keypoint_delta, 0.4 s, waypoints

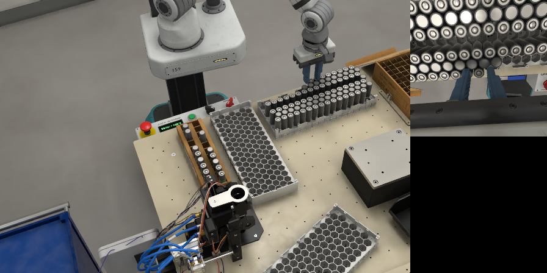R 223 1059 1117, 0 100 0, -94 0 -34, 26. Camera 1144, -7 76 65, 100 9 0

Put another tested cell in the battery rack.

R478472484
